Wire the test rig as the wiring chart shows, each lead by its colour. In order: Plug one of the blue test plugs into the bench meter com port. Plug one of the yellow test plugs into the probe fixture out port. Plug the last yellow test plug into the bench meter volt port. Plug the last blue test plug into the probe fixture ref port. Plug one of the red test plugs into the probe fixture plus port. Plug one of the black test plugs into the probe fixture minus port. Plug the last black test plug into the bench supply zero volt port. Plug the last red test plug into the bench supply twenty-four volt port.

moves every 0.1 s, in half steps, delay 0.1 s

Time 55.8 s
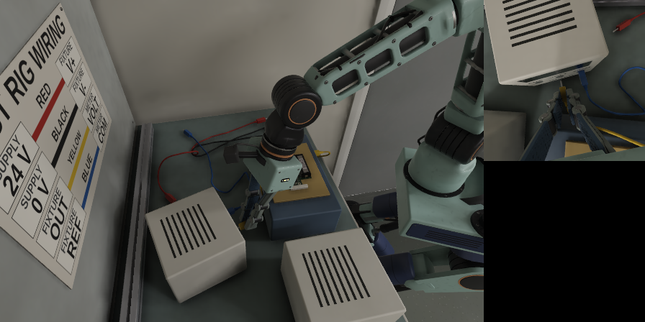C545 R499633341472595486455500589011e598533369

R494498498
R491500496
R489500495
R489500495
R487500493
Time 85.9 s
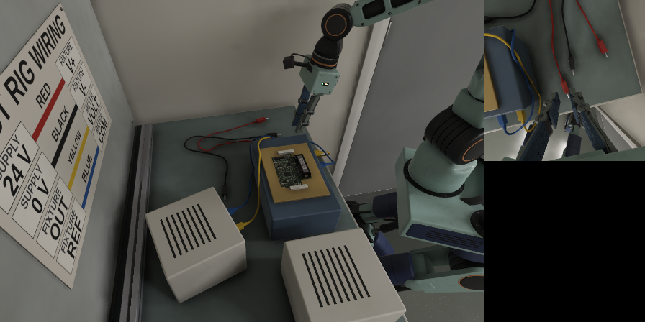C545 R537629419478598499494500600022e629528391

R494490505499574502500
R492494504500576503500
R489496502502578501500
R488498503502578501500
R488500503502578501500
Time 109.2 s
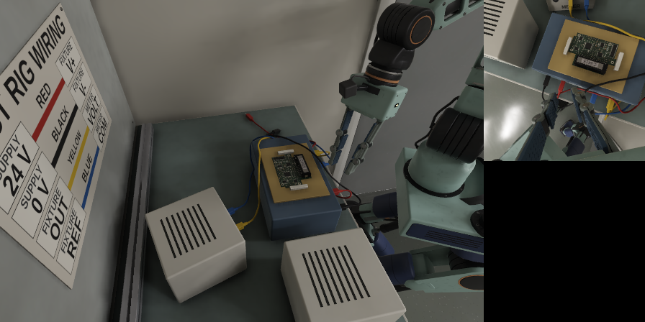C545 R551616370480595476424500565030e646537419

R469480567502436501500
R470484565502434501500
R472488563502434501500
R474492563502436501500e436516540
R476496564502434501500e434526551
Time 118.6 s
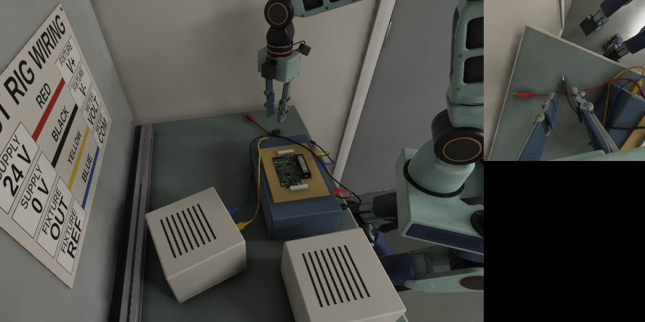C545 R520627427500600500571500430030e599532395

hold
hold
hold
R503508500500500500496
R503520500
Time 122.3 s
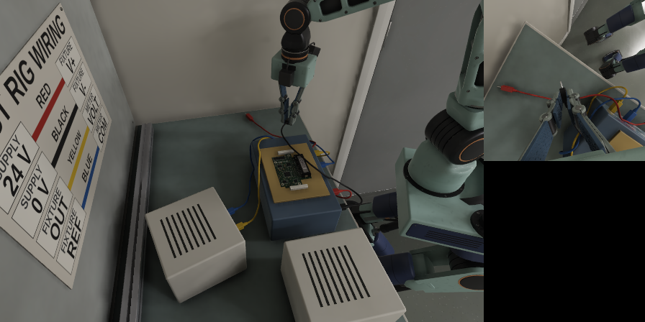C545 R530625420500600503588501453011e608529386

R553464440505450496500
R551474433507450497500
R547484428507448497500
R541492426507448497500
R537496425506448499500
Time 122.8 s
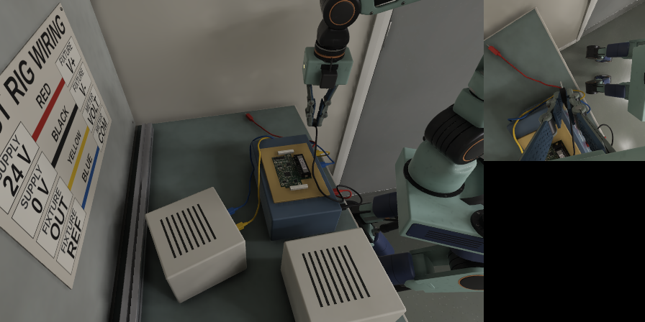C545 R546616401499599511600501503011e634528391

R535500424506448499500
R533500423506448499500e533508526
R531502419504448501500e526508529
R529502422503450502500
R527502421503448502500
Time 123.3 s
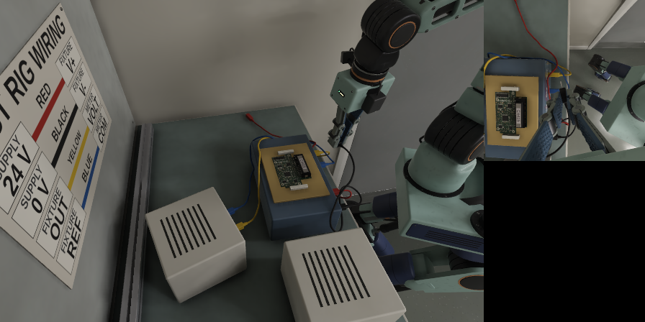C545 R554616382492599515588500547011e642530396

R526502420505448504500
R526504420504448505500
R525508417502448504500
R522514418502450504500
R518520417501452506500
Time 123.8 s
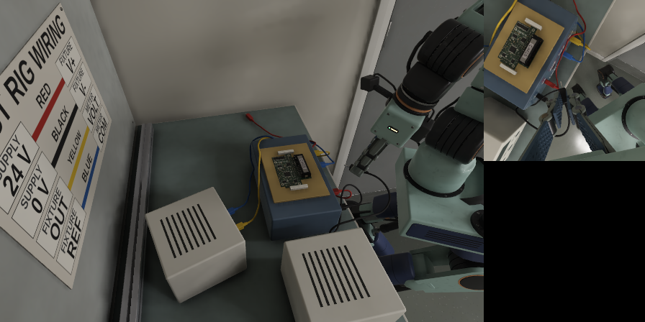C545 R562617358480597513552499586011e644531401

R518526417499452504500
R518532417499452504500e474494496
R515536417499454504500e468494489
R514538419498456506500
R511536427496460505500
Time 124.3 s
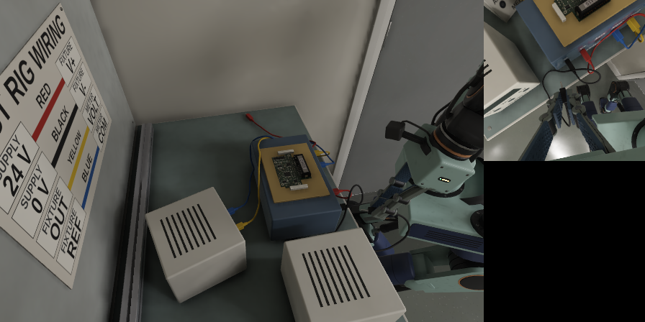C545 R566626334471596504509499600011e636529397

R504530439498466503500
R498524454498474503500
R492518467498482503500
R489512477499490502500
R488504489
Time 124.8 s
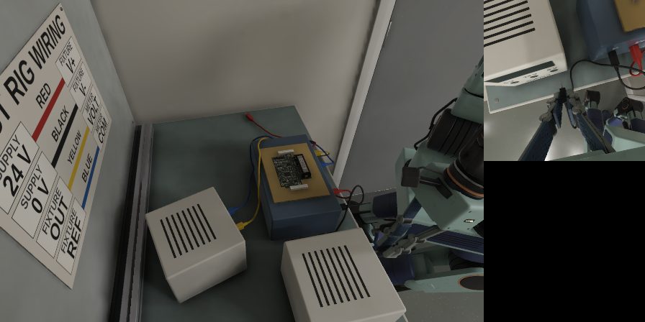C545 R567633321468595495483499599011e631528391

R491500496
hold
hold
R499500502
hold
hold
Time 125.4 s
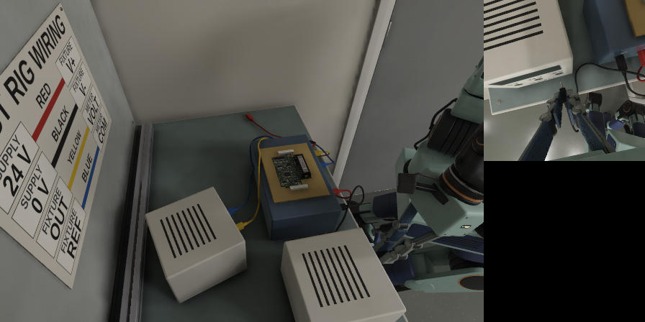C545 R565633320468595494483500598011e630528390

hold
hold
Re494498505
hold
Re489500509
hold
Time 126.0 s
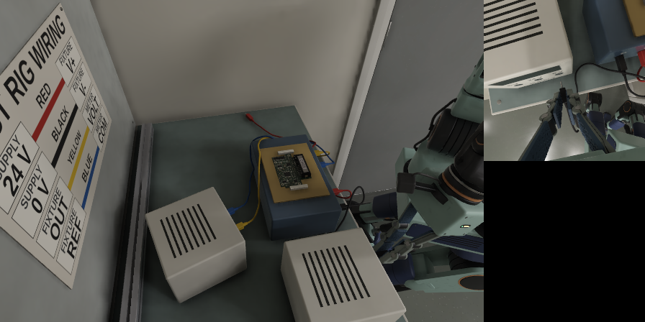C545 R565633320468595494483500598011e629528390

Re489500509
R496500499
R491500499
R488500499
R487500498
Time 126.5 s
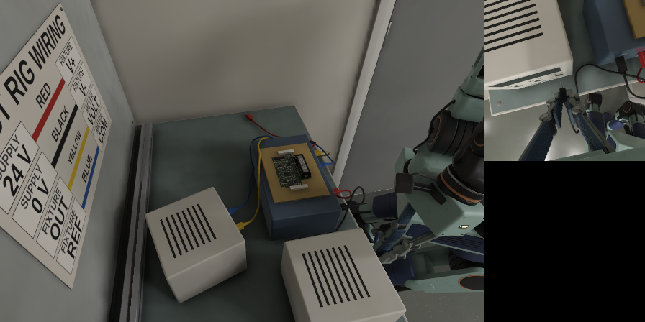C545 R564633320468595495483500598011e626528391

R485500497
R485500497
R485500497
R486500499
R488500499
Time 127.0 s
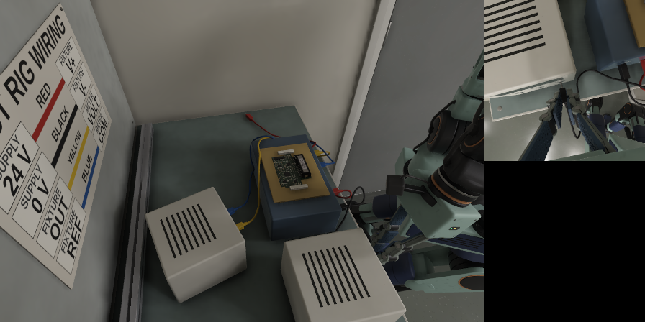C545 R560633319468595495483500598011e625528388

R491500499
hold
hold
R490500497499500502500
R482500497499500504500
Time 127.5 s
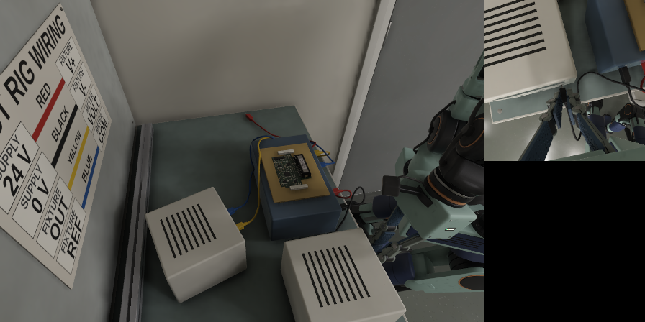C545 R559633319468595495483500598011e625528388

R498500499500500500500
hold
hold
hold
hold
R500500500
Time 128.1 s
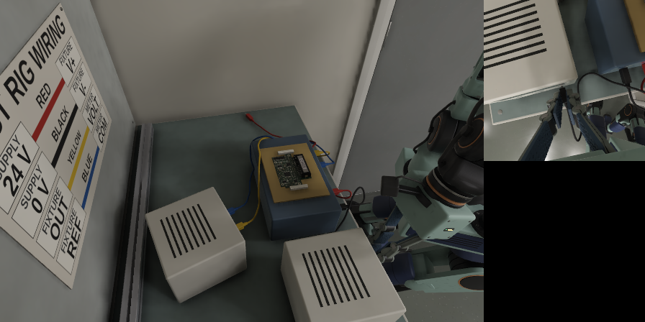C545 R559633319468595495483500598011e625528388

R493502500499500502500
R487502498498500503500
R498500499500500500500
hold
hold
hold
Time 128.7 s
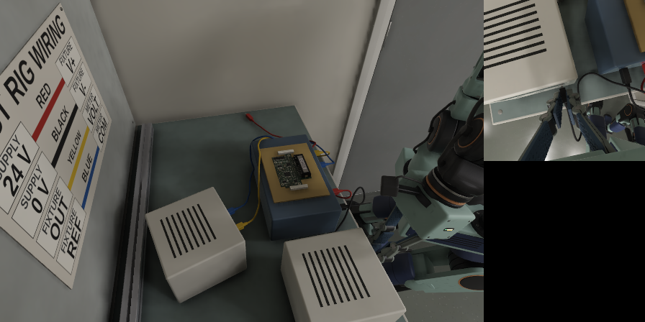C545 R559633319468595495483500598011e625528388

hold
hold
R491502499499500502500
R500500500500500500500
hold
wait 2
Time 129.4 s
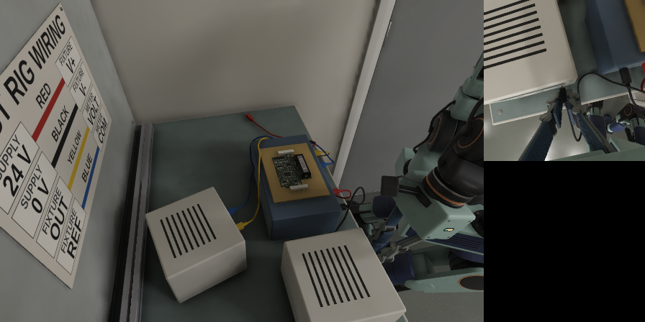C545 R559633319468595495483500598011e625528388

hold
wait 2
Re492500504
hold
Re489500509
hold
